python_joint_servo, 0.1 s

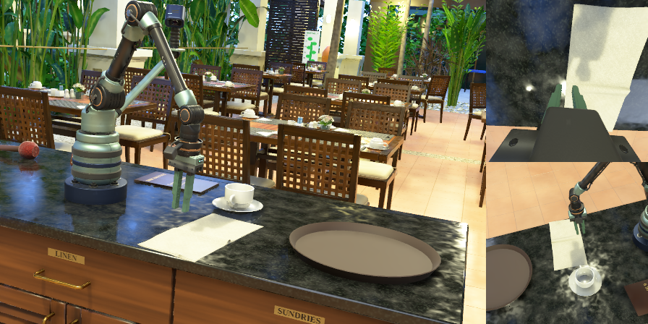R joints 18 24 119 42 -100, 331 -107 62, -8 3 -100, 99 -14 -8, 20. Camera 968 -1354 492, -35 91 -21, 92 37 8
arm.servo_j([0.313, 0.420, 2.078, 0.727, -1.743])
arm.gripper.move(0.020)

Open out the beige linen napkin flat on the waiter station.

arm.servo_j([0.291, 0.526, 1.898, 0.754, -1.721])
arm.gripper.move(0.017)
